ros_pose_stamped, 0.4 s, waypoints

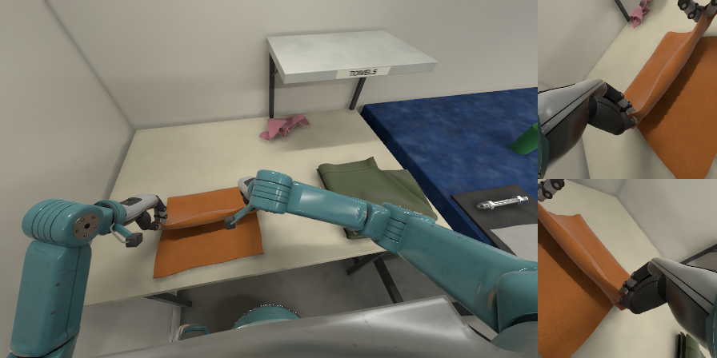R 424 2 79, -1 0 -100, 96 28 -1, 0, tips 16 40 123, 21 56 125, 4 54 124. L 402 252 79, -6 1 -100, -98 21 7, 0, tips 16 -40 123, 22 -56 125, 4 -55 124. Base. Head -8 52. Camera 141 -10 560, 61 -8 -79, -14 -99 0
right_pose: {position: {x: 0.4245, y: 0.0024, z: 0.0794}, orientation: {x: -0.601, y: -0.800, z: 0.004, w: 0.004}}
right_gripper: {position: 0.0004}
right_thumb: {thumb_x: 0.0163, thumb_y: 0.0398, thumb_z: 0.1231}
right_index: {index_x: 0.0213, index_y: 0.0561, index_z: 0.1249}
right_middle: {middle_x: 0.0044, middle_y: 0.0544, middle_z: 0.1243}
left_pose: {position: {x: 0.4017, y: 0.2524, z: 0.0792}, orientation: {x: 0.629, y: -0.777, z: -0.026, w: 0.021}}
left_gripper: {position: 0.0003}
left_thumb: {thumb_x: 0.0156, thumb_y: -0.0403, thumb_z: 0.1229}
left_index: {index_x: 0.0218, index_y: -0.0564, index_z: 0.1245}
left_middle: {middle_x: 0.0042, middle_y: -0.0548, middle_z: 0.1239}
base: {forward: 0.0000, left: 0.0000, turn_left: 0.000}
head: {pan: -0.139, tilt: 0.909}

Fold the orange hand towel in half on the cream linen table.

right_pose: {position: {x: 0.3880, y: 0.0033, z: 0.0551}, orientation: {x: -0.601, y: -0.799, z: 0.018, w: 0.014}}
right_gripper: {position: 0.0000}
right_thumb: {thumb_x: 0.0171, thumb_y: 0.0534, thumb_z: 0.1180}
right_index: {index_x: 0.0203, index_y: 0.0451, index_z: 0.1206}
right_middle: {middle_x: 0.0041, middle_y: 0.0514, middle_z: 0.1227}
left_pose: {position: {x: 0.3654, y: 0.2536, z: 0.0549}, orientation: {x: 0.628, y: -0.776, z: -0.044, w: 0.036}}
left_gripper: {position: 0.0000}
left_thumb: {thumb_x: 0.0171, thumb_y: -0.0530, thumb_z: 0.1176}
left_index: {index_x: 0.0208, index_y: -0.0474, index_z: 0.1214}
left_middle: {middle_x: 0.0045, middle_y: -0.0530, middle_z: 0.1227}
base: {forward: 0.0004, left: 0.0001, turn_left: 0.000}
